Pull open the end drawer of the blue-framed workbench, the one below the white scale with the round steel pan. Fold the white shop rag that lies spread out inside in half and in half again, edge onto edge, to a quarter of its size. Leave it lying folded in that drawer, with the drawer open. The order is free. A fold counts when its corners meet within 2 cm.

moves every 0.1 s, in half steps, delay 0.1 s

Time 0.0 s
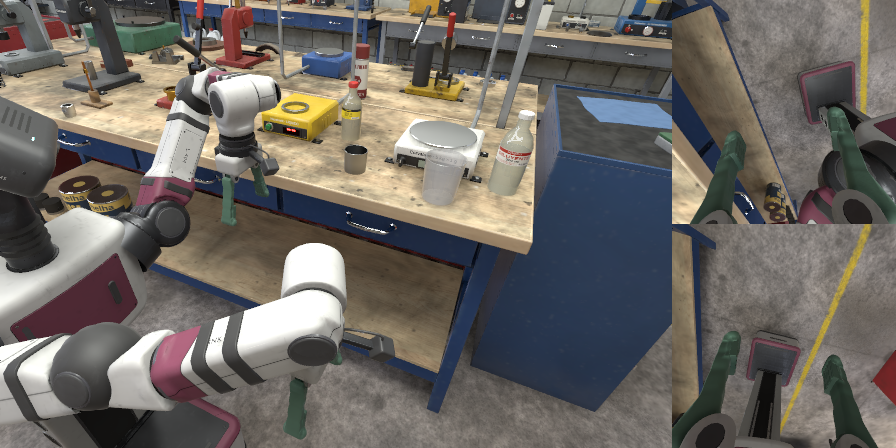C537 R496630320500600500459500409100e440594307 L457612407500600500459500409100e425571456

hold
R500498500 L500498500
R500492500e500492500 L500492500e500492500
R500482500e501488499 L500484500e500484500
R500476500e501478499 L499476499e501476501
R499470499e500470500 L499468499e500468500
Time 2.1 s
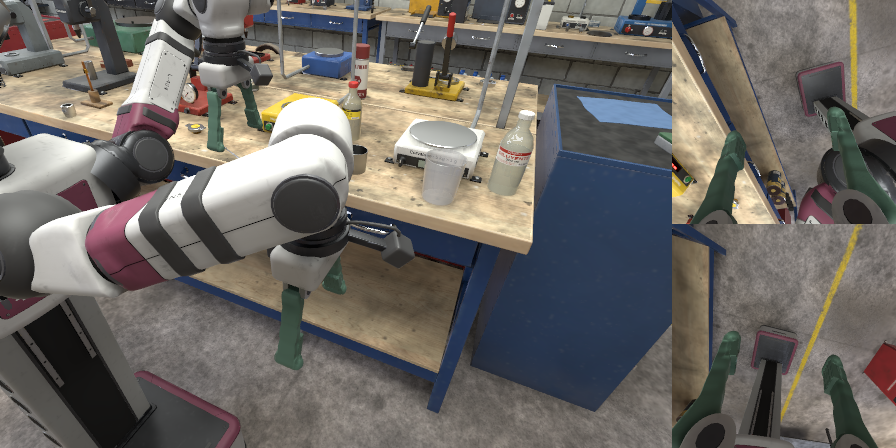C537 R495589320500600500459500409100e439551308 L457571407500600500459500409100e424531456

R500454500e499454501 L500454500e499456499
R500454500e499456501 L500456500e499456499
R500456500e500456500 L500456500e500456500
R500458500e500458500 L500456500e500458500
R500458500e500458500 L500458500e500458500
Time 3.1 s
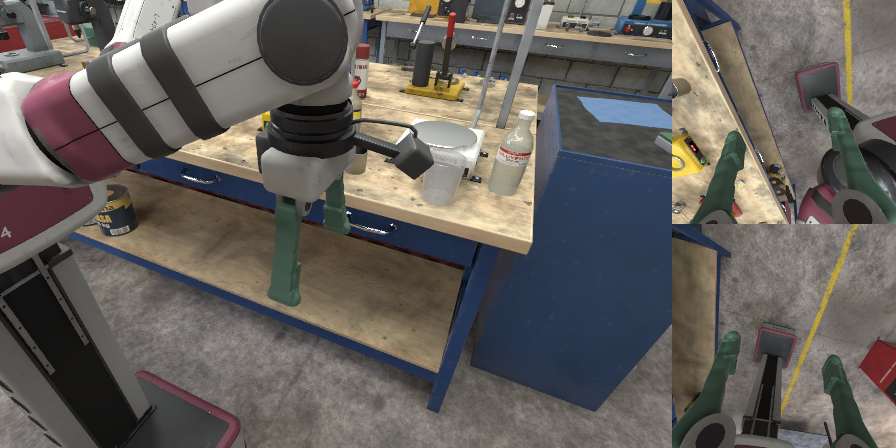C537 R495566320500600500459500409100e439529308 L457548407500600500459500409100e424509455

R501456499e500454500 L500456500e500456500
R500456500e501458499 L500456500e500458500
R500460500e504470496 L499462501e503462503
R500470500e509486492 L497470500e506466506
R500480500e506490494 L500478500e503474503
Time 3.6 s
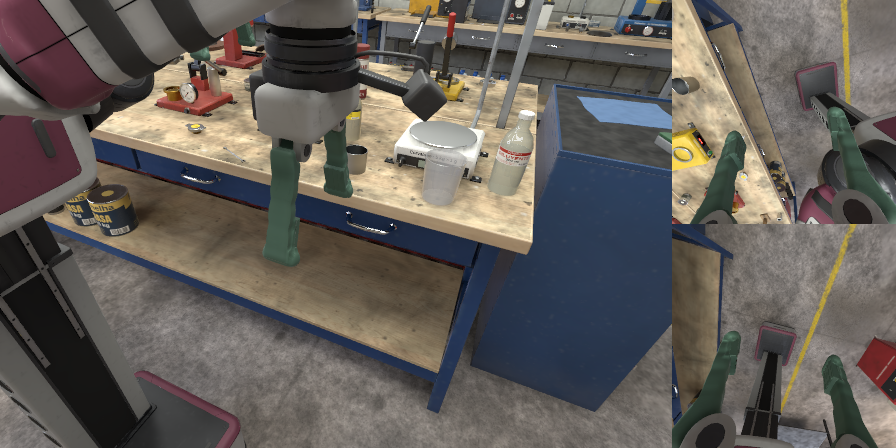C537 R496554320500600500459500409100e440518307 L457536408500600500459500409100e425495456

R500486500e501488499 L501486499e500484500
hold
hold
hold
hold
L537518495492492497460
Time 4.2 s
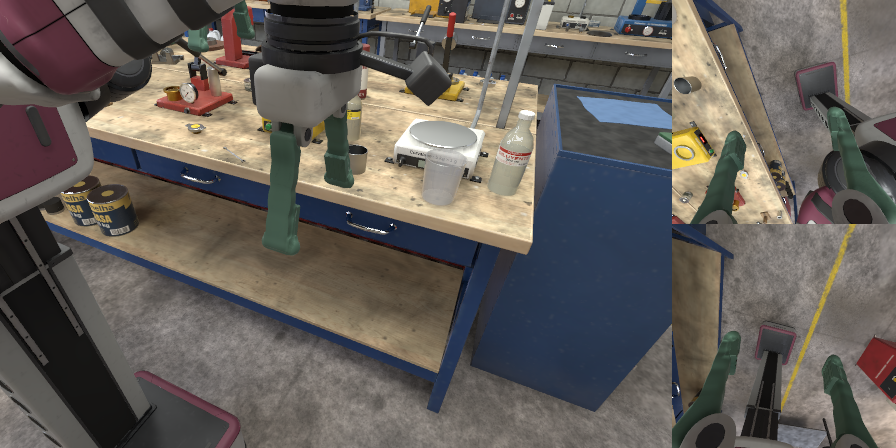C537 R496552320500600500459500409100e440516307 L457535407500600500459500409100e425494456

L568536489484484496460
L552528494487488498460
hold
L501500499
L494498497501500499460
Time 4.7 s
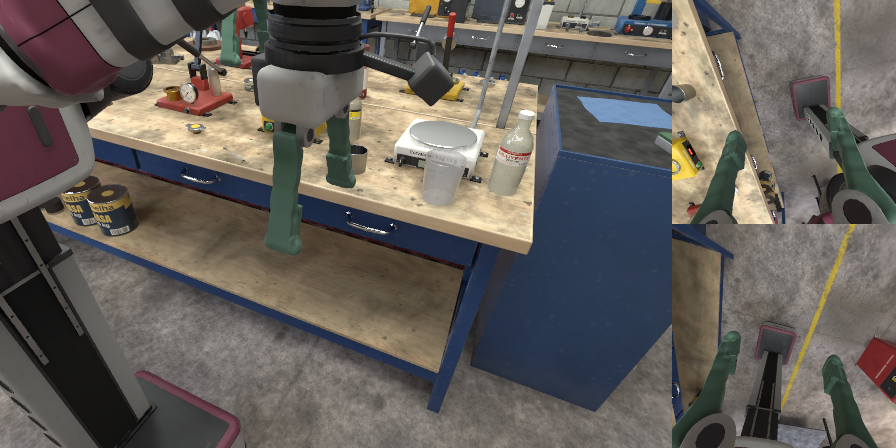C537 R496553320500600500459500409100e440516307 L467540406502600492466493406092e431497458

L494498497501500499460
L499498499500500500460
L503500500500500500468
hold
hold
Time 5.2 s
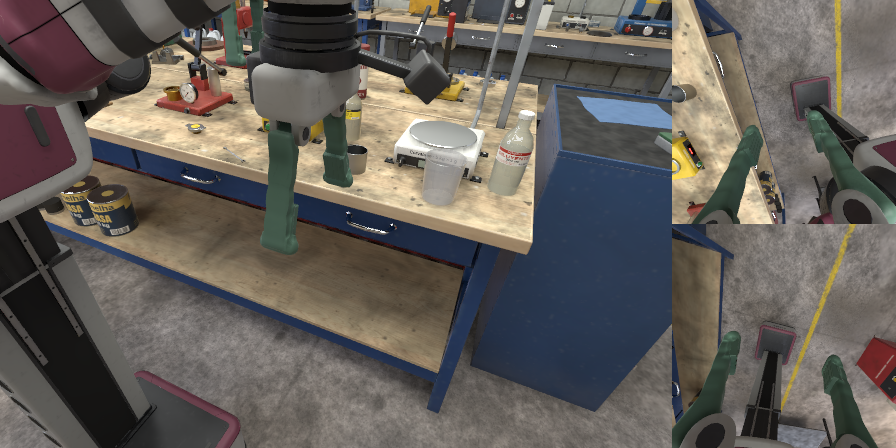C537 R496552320500600500459500409100e440516307 L467540406502600492466494406048e430497457

hold
hold
L499498499
L499498499
hold
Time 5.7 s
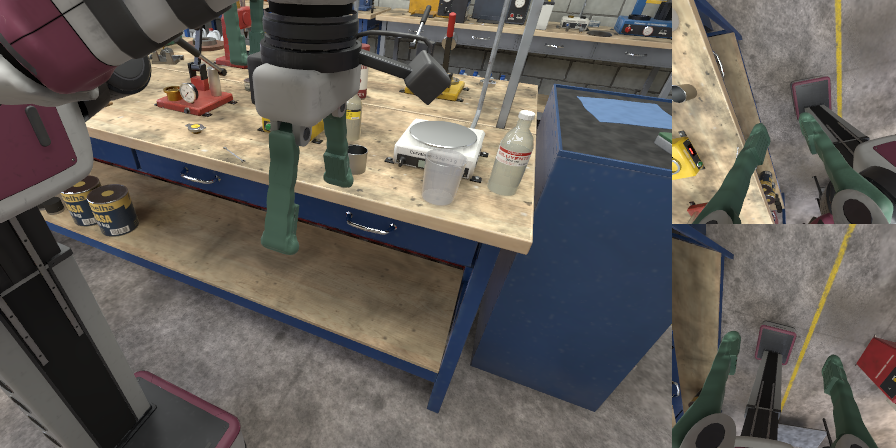C537 R495552320500600500459500409100e440516307 L466540406503600492466494406038e430496457

hold
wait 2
L504500496496500499500
L516504490490500498500
L527508485486498497500
L537512481479496496500
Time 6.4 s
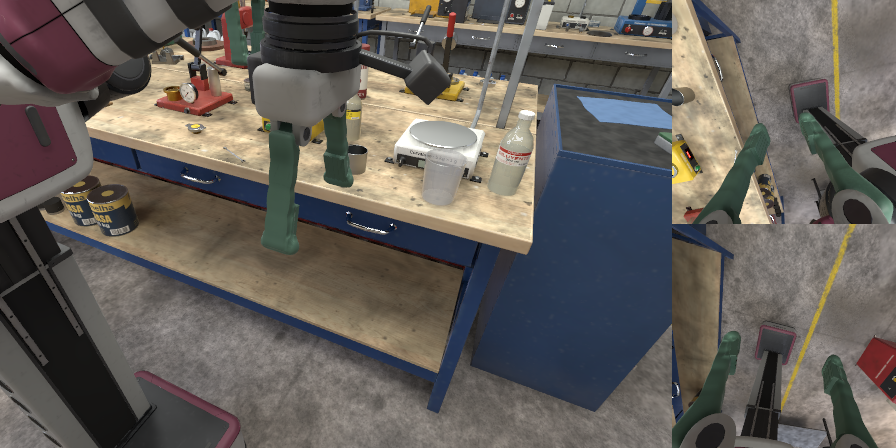C537 R495552320500600500459500409100e440516307 L469540404503599488467489406038e432498458

L548514475472494494500
L557516470466492491500
L567518465461490491500
L577518464456488490500
L582518464453482490500
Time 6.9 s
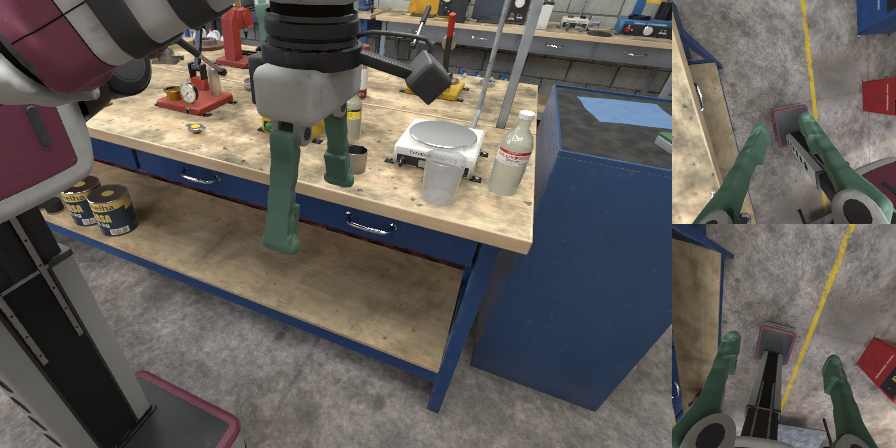C537 R496552320500600500459500409100e440516307 L484545397511590459472463411038e441512464

L591520467448478489500
L599522473446472491500
L603526480445468492500
L606534491444462494500
L606542505445456495500
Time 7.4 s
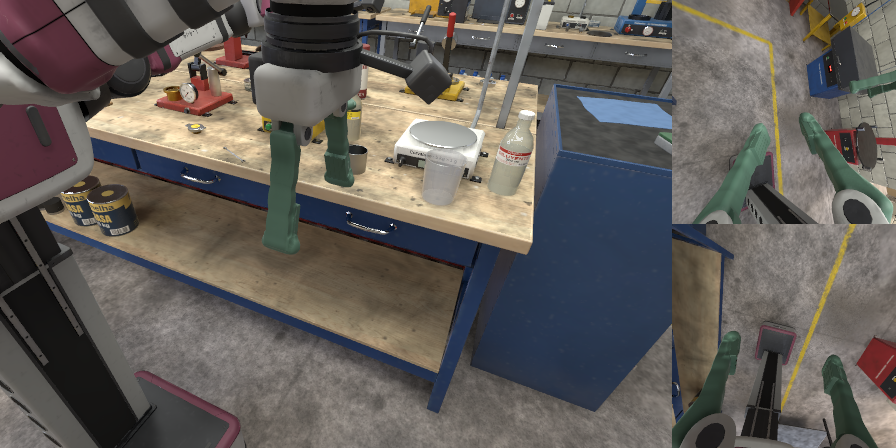C537 R496552320500600500459500409100e440516307 L507550390529564429485429431038e448535467

L603554520446452497500
L596568532449448499500
L587582543452446502500
L574596553456444504500
L557610561462442507500
